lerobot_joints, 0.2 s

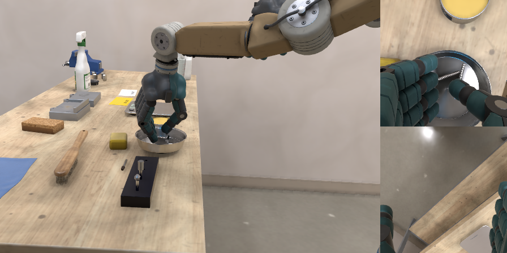R joints 65 -10 56 5 -117 -63, 623 23 276, 0 0 -100, 0 100 0, 156, tips 0 -96 181, 43 93 184, 14 93 184, -14 93 184, -43 93 184. L joints 45 31 36 -143 73 -136, 685 453 65, 25 -11 -96, -50 -87 -3, 15, tips 0 22 179, 43 -19 184, 14 -19 184, -14 -19 184, -43 -19 184. Torso joints 718. Camera -35 1062 388, 66 -68 -32, -70 -71 6
{"right_j1.pos": 65.4, "right_j2.pos": -9.7, "right_j3.pos": 56.4, "right_j4.pos": 5.3, "right_j5.pos": -116.6, "right_j6.pos": -63.0, "right_grip.pos": 100, "right_thumb_x.pos": 0.0, "right_thumb_y.pos": -95.8, "right_thumb_z.pos": 180.6, "right_index_x.pos": 42.7, "right_index_y.pos": 92.9, "right_index_z.pos": 183.7, "right_middle_x.pos": 14.2, "right_middle_y.pos": 92.9, "right_middle_z.pos": 183.7, "right_ring_x.pos": -14.2, "right_ring_y.pos": 92.9, "right_ring_z.pos": 183.7, "right_little_x.pos": -42.7, "right_little_y.pos": 92.9, "right_little_z.pos": 183.7, "left_j1.pos": 44.7, "left_j2.pos": 31.4, "left_j3.pos": 36.1, "left_j4.pos": -143.1, "left_j5.pos": 72.6, "left_j6.pos": -135.6, "left_grip.pos": 10, "left_thumb_x.pos": 0.0, "left_thumb_y.pos": 21.7, "left_thumb_z.pos": 179.3, "left_index_x.pos": 42.7, "left_index_y.pos": -19.3, "left_index_z.pos": 183.7, "left_middle_x.pos": 14.2, "left_middle_y.pos": -19.3, "left_middle_z.pos": 183.7, "left_ring_x.pos": -14.2, "left_ring_y.pos": -19.3, "left_ring_z.pos": 183.7, "left_little_x.pos": -42.7, "left_little_y.pos": -19.3, "left_little_z.pos": 183.7, "t1.pos": 717.6}

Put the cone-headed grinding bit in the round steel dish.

{"right_j1.pos": 65.4, "right_j2.pos": -9.7, "right_j3.pos": 56.4, "right_j4.pos": 5.3, "right_j5.pos": -116.6, "right_j6.pos": -63.0, "right_grip.pos": 100, "right_thumb_x.pos": 0.0, "right_thumb_y.pos": -95.8, "right_thumb_z.pos": 180.6, "right_index_x.pos": 42.7, "right_index_y.pos": 92.8, "right_index_z.pos": 183.7, "right_middle_x.pos": 14.2, "right_middle_y.pos": 92.8, "right_middle_z.pos": 183.7, "right_ring_x.pos": -14.2, "right_ring_y.pos": 92.8, "right_ring_z.pos": 183.7, "right_little_x.pos": -42.7, "right_little_y.pos": 92.8, "right_little_z.pos": 183.7, "left_j1.pos": 44.7, "left_j2.pos": 31.4, "left_j3.pos": 36.1, "left_j4.pos": -143.1, "left_j5.pos": 72.6, "left_j6.pos": -135.7, "left_grip.pos": 14, "left_thumb_x.pos": 0.0, "left_thumb_y.pos": 24.7, "left_thumb_z.pos": 180.3, "left_index_x.pos": 42.7, "left_index_y.pos": -22.4, "left_index_z.pos": 183.7, "left_middle_x.pos": 14.2, "left_middle_y.pos": -22.3, "left_middle_z.pos": 183.7, "left_ring_x.pos": -14.2, "left_ring_y.pos": -22.4, "left_ring_z.pos": 183.7, "left_little_x.pos": -42.7, "left_little_y.pos": -22.4, "left_little_z.pos": 183.7, "t1.pos": 717.6}
